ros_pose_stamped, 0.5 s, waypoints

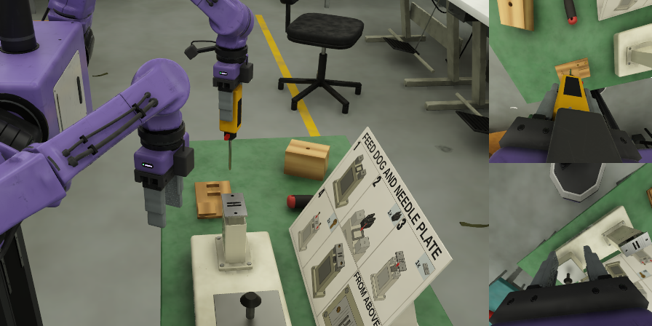R 331 -263 269, -1 -1 -100, 36 93 -2, 50. L 439 148 246, 0 0 -100, -35 -94 0, 46. Base. Camera 424 -1017 812, 4 85 -52, 100 -3 2
right_pose: {position: {x: 0.3310, y: -0.2631, z: 0.2689}, orientation: {x: -0.184, y: -0.983, z: 0.008, w: 0.002}}
right_gripper: {position: 0.0498}
left_pose: {position: {x: 0.4393, y: 0.1477, z: 0.2459}, orientation: {x: -0.984, y: 0.176, z: 0.001, w: 0.002}}
left_gripper: {position: 0.0463}
base: {forward: 0.0000, left: 0.0000, turn_left: 0.000}

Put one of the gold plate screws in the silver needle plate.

right_pose: {position: {x: 0.3526, y: -0.1474, z: 0.2538}, orientation: {x: -0.184, y: -0.983, z: -0.002, w: 0.001}}
right_gripper: {position: 0.0388}
left_pose: {position: {x: 0.4650, y: 0.2275, z: 0.2858}, orientation: {x: -0.984, y: 0.177, z: 0.002, w: 0.003}}
left_gripper: {position: 0.0366}
